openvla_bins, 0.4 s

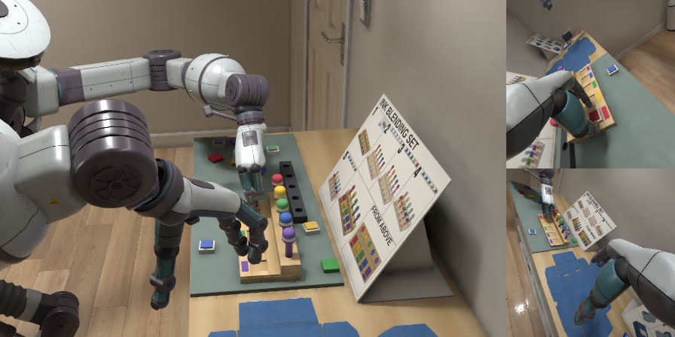R -62 134 750, 3 88 47, 74 -34 59, 119, tips 21 -14 152, 30 130 154, 6 130 155. L -5 67 1356, 9 89 45, -10 -44 89, 21, tips 22 -29 153, 23 -86 155, 9 -54 92. Base. Camera 763, -3 -88 -48

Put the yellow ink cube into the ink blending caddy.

128 128 128 128 128 128 255 128 128 128 128 128 128 128 128 128 151 86 90 126 130 132 46 128 128 128 127 126 128 128 128 128 128 128 128
